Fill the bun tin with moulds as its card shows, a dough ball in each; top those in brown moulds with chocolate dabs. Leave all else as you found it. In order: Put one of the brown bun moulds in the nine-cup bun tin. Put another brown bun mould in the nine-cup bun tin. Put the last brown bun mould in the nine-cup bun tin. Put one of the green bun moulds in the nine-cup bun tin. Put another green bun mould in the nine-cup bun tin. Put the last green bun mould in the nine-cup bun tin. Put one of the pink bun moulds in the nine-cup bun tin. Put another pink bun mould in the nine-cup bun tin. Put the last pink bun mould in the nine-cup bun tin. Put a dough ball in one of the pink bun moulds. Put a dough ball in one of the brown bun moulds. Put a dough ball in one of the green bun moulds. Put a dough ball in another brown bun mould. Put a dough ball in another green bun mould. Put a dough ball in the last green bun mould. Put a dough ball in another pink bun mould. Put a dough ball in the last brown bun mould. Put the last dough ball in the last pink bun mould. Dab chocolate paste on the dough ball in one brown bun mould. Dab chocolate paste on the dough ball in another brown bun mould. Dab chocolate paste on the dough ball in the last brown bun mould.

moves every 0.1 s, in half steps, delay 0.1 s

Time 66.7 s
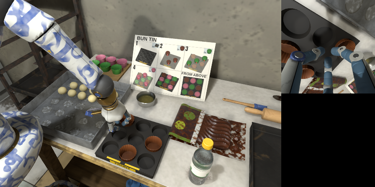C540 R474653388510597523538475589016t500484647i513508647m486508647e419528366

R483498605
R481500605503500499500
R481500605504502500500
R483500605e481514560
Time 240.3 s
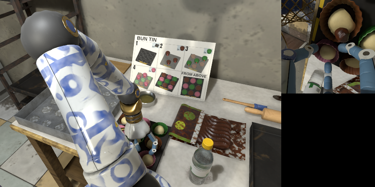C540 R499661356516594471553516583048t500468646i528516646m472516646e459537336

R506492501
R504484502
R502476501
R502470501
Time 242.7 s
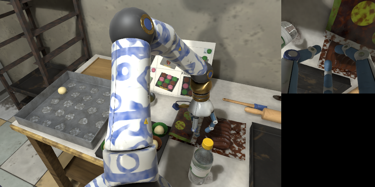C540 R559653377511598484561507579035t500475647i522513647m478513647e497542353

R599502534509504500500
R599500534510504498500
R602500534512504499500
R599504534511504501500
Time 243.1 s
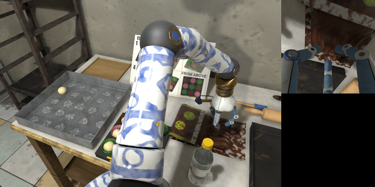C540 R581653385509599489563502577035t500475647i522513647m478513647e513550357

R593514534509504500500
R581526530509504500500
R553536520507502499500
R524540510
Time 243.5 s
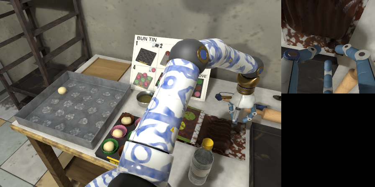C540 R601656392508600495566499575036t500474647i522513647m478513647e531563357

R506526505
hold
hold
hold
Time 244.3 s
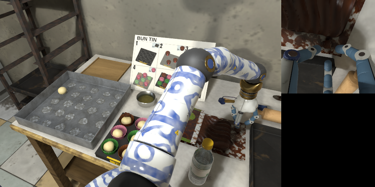C540 R604663393509600496566497575036t500474647i522513647m478513647e534568358

R498534499
R498526499
R500520500
R501512498
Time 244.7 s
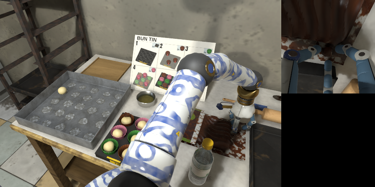C540 R604670393508600496566497575036t500474647i522513647m478513647e535572359

R500506500
Re496506504
hold
hold
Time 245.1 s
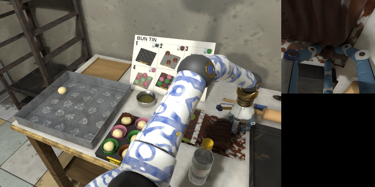C540 R604672393508600497566497575035t500475647i522513646m478513647e535573359

hold
Rt500503500i498499501m503498500
Rt500505500i496498500m504497500
R501504498m505497500
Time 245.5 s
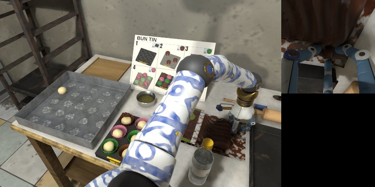C540 R604672393508600497566497575035t500475647i522513646m478513647e535573359

Rt500505500i496497500m505497500
Rt500504500i496498500m504498500
Ri496498500
Rt500503499i498499499m504497498
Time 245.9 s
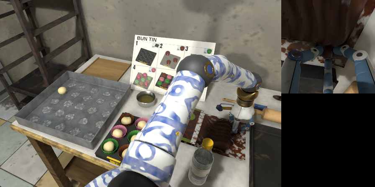C540 R604672393508600497566497575025t500480647i518510646m482511647e535573359

Ri498499499m504497498
Rt500503499m504497498
hold
R500500500
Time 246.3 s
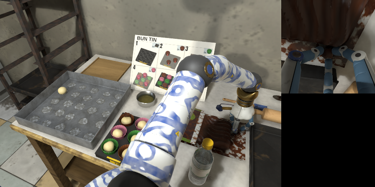C540 R604672393508600496566497575022t500481647i515509646m484510647e535573359

R500492500
R500480500
R500460500
R496444500500498500500
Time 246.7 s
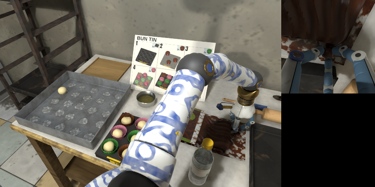C540 R604669392509600496566497575020t500482647i515509646m485510646e535572359

R479430496502496501500
R458428490501494503500
R429450484501492503500
R409478481499492502500e432436493
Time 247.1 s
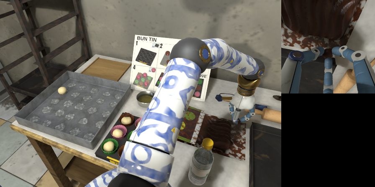C540 R598655391508600498563496578020t500482646i515509646m485510646e529560357

R397492477498492504500e428444491
R397498477500492504500e435450487
R399500478500492504500e439452483
R399500478498494504500
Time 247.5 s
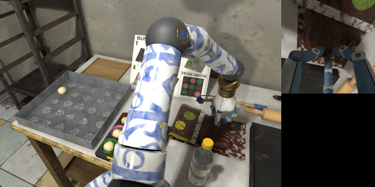C540 R576653387506600500558497581020t500482646i515509646m485510646e515547354

R397500477498494504500
R397500477498492504500
R397500477498492504500
R399500478500492504500
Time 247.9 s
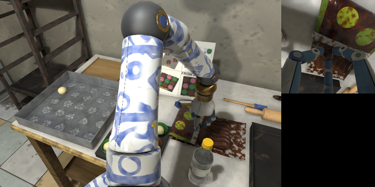C540 R553653382505600500553498584020t500482646i515509646m485510646e502537348

R399500478500492504500
R399500478497492505500
R399500478498494504500
R401500479500494504500
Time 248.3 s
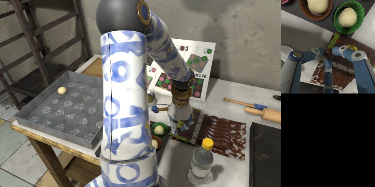C540 R531653377503600500548499587020t500482646i515509646m485510646e492530340

R403504478500494504500e459486470
R413510481498494504500
R441520488499496502500
R468524493
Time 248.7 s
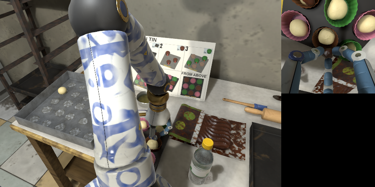C540 R512655372501600500544499590020t500482646i515509646m485510646e483526334

R488516496
hold
R500500500
hold
R500502500
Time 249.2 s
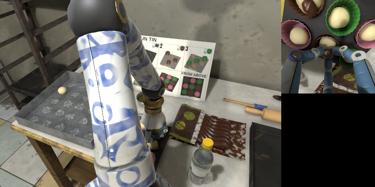C540 R509658372501600500544500590020t500482646i515509646m485510646e482527335

R496512500499498502500
R492520498
R493520501
R496518500
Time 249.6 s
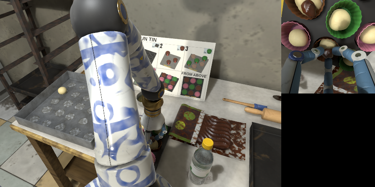C540 R508660372500600500544500590020t500482646i515509646m485510646e483528337

R498512499
R500506500
R500504500
R500502500
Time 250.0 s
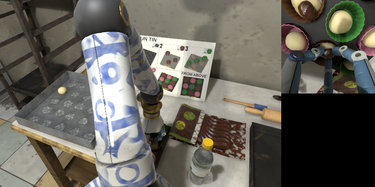C540 R507663372500600500544500590020t500482646i515509646m485510646e483530339

hold
hold
R501500498
R502500496t500499500i502501501m499500500
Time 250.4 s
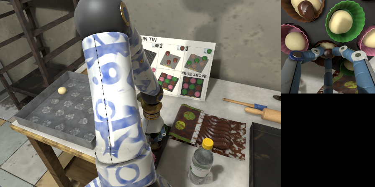C540 R507663372500600500544500590020t500482646i515509645m485509646e483530339

R503500495t500494500i506503501m495502500
R503500495t500491500i508504501m492504500
R503498495
R503496495i505503500
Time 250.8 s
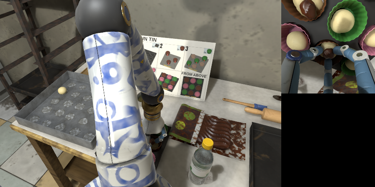C540 R508663371500600500544500590029t500477646i519511646m481511646e484530339

R503496495t500496500i505503500
R502496496
R503498499t500497501i501500501
hold
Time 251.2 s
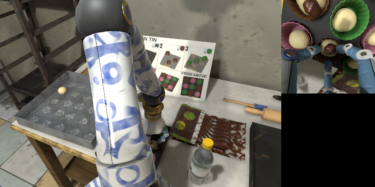C540 R509662370500600500544500590039t500473646i524514646m477513646e484529338

Rt500502500i497498499m504498499
Rt500507498i491495497m510494497
Ri493496497m508495497
Rt500498501i502501501m496502501
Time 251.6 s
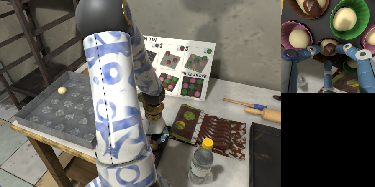C540 R509662370500600500544500590033t500475646i522512646m480512646e484529338

hold
hold
hold
hold
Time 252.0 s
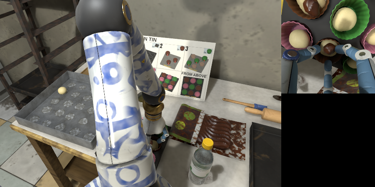C540 R509662370500600500544500590037t500473647i523513646m478513646e484529338

R503496504498500499500t500499500i501501500
R505494507495500497500t500495500i504503500m496503500
R508494511494500495500
R508496511494500495500
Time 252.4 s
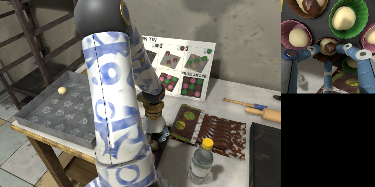C540 R509662370501600498544502590040t500472647i524514647m476514647e483529338

R507498513494500495500
R504502513496500496500i501500500m499500500
R501506512495500497500
R497508510493500496500
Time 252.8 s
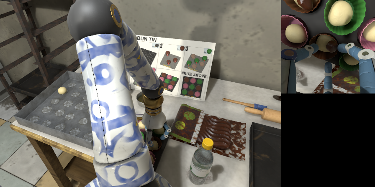C540 R511661373504600494544504590047t500468647i527516647m473516647e479532340

R498508508494500495500
R498508508496500496500
R498506508
R498502508
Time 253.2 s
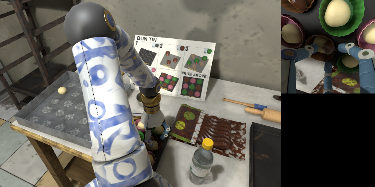C540 R511663375507599489544507590048t500468647i528516647m472516647e476536344

R499492506
R498484504500500500500
R499476502
R500470500
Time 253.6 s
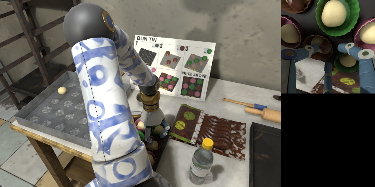C540 R510662376507599489544507590048t500468647i528516647m472516647e475536343

R500466500
R500466500
R502480501e492494489
R500494500
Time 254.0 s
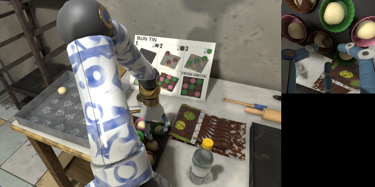C540 R510655376507599489544507590048t500468647i528516647m472516647e475532339

hold
hold
R500474500t500497500i502501500m498501500
R499446497t500492500i507504500m493504500
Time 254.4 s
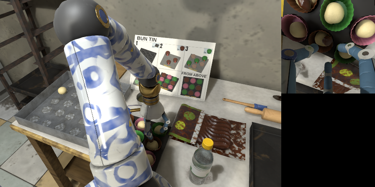C540 R510654376507599489544507590048t500468647i528516647m472516647e474532338

R500422487508500506500t500487500i512507500m488507500
R498412481515502510500t500484500i515509500m485509500
R500424478513502509500t500486500i513507500m487507500
R498446481510500507500
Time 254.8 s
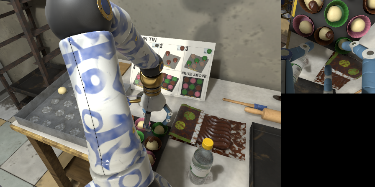C540 R510639374503600495544503590072t500456647i538522647m462522647e479522324

R498472490
Ri501501500m499501500
R500500500500500500500
hold
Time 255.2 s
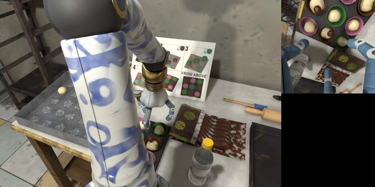C540 R509631372500600500544500590090t500447647i546526647m454526647e484517314

hold
hold
hold
hold
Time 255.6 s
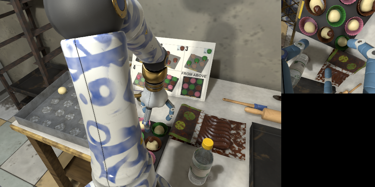C540 R509631372500600500544500590090t500447647i546526647m454526647e484517314

hold
hold
hold
hold
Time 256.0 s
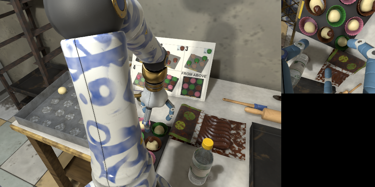C540 R509631372500600500544500590090t500447647i546526647m454526647e484517314

hold
hold
hold
hold
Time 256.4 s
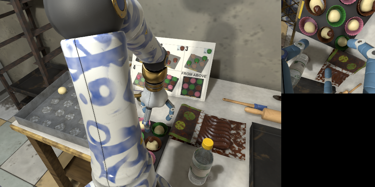C540 R509631372500600500544500590090t500447647i546526647m454526647e484517314

done
